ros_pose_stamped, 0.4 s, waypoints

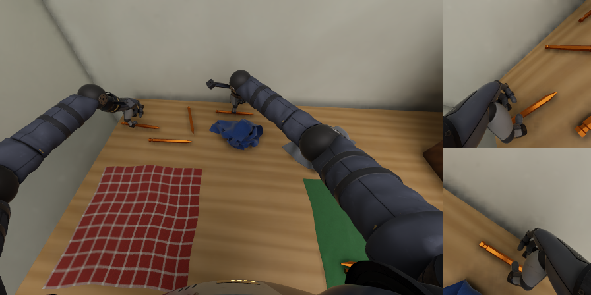R 748 -120 23, 0 0 -100, 98 -20 0, 14, tips 17 26 106, 17 68 108, 6 43 75, -10 40 66, -21 39 60. L 703 290 23, 0 -1 -100, -96 27 0, 14, tips 18 -26 106, 18 -68 107, 6 -43 74, -10 -40 66, -21 -39 59. Base. Head -5 52. Camera 125 -7 548, 61 -5 -79, -9 -100 0
right_pose: {position: {x: 0.7479, y: -0.1199, z: 0.0227}, orientation: {x: -0.774, y: -0.633, z: 0.001, w: 0.001}}
right_gripper: {position: 0.0143}
right_thumb: {thumb_x: 0.0175, thumb_y: 0.0262, thumb_z: 0.1063}
right_index: {index_x: 0.0173, index_y: 0.0677, index_z: 0.1076}
right_middle: {middle_x: 0.0063, middle_y: 0.0432, middle_z: 0.0746}
right_ring: {ring_x: -0.0096, ring_y: 0.0401, ring_z: 0.0659}
right_little: {little_x: -0.0209, little_y: 0.0390, little_z: 0.0597}
left_pose: {position: {x: 0.7025, y: 0.2897, z: 0.0230}, orientation: {x: 0.602, y: -0.798, z: 0.002, w: 0.002}}
left_gripper: {position: 0.0144}
left_thumb: {thumb_x: 0.0176, thumb_y: -0.0261, thumb_z: 0.1063}
left_index: {index_x: 0.0176, index_y: -0.0676, index_z: 0.1075}
left_middle: {middle_x: 0.0060, middle_y: -0.0433, middle_z: 0.0739}
left_ring: {ring_x: -0.0098, ring_y: -0.0404, ring_z: 0.0660}
left_little: {little_x: -0.0211, little_y: -0.0393, little_z: 0.0592}
base: {forward: 0.0000, left: 0.0000, turn_left: 0.000}
head: {pan: -0.088, tilt: 0.908}

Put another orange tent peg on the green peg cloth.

right_pose: {position: {x: 0.7423, y: -0.1180, z: -0.0058}, orientation: {x: -0.774, y: -0.633, z: 0.001, w: 0.001}}
right_gripper: {position: 0.0144}
right_thumb: {thumb_x: 0.0176, thumb_y: 0.0261, thumb_z: 0.1063}
right_index: {index_x: 0.0171, index_y: 0.0677, index_z: 0.1071}
right_middle: {middle_x: 0.0063, middle_y: 0.0433, middle_z: 0.0748}
right_ring: {ring_x: -0.0097, ring_y: 0.0401, ring_z: 0.0659}
right_little: {little_x: -0.0207, little_y: 0.0384, little_z: 0.0598}
left_pose: {position: {x: 0.6972, y: 0.2920, z: -0.0060}, orientation: {x: 0.602, y: -0.798, z: 0.002, w: 0.002}}
left_gripper: {position: 0.0140}
left_thumb: {thumb_x: 0.0175, thumb_y: -0.0266, thumb_z: 0.1068}
left_middle: {middle_x: 0.0061, middle_y: -0.0434, middle_z: 0.0733}
left_ring: {ring_x: -0.0098, ring_y: -0.0405, ring_z: 0.0660}
left_little: {little_x: -0.0213, little_y: -0.0397, little_z: 0.0587}
